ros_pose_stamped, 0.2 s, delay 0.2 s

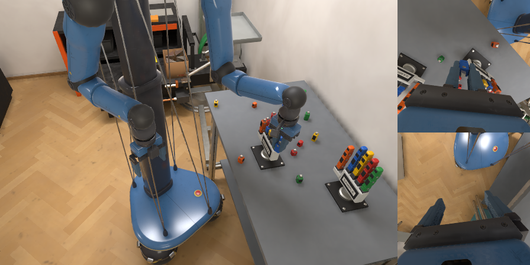R 210 -205 989, 0 0 -100, 0 100 0, 94. L 462 198 987, 0 0 -100, -100 5 0, 23. Base. Camera 762 -500 1770, -50 48 -72, 68 73 1
right_pose: {position: {x: 0.2100, y: -0.2054, z: 0.9892}, orientation: {x: 0.000, y: -1.000, z: 0.000, w: 0.000}}
right_gripper: {position: 0.0940}
left_pose: {position: {x: 0.4617, y: 0.1979, z: 0.9866}, orientation: {x: 0.688, y: -0.725, z: 0.002, w: 0.000}}
left_gripper: {position: 0.0229}
base: {forward: 0.0000, left: 0.0000, turn_left: 0.000}

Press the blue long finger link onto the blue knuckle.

right_pose: {position: {x: 0.2097, y: -0.2053, z: 0.9893}, orientation: {x: 0.000, y: -1.000, z: 0.000, w: 0.000}}
left_pose: {position: {x: 0.4035, y: 0.2471, z: 1.0048}, orientation: {x: 0.865, y: -0.501, z: -0.001, w: -0.001}}
left_gripper: {position: 0.0003}
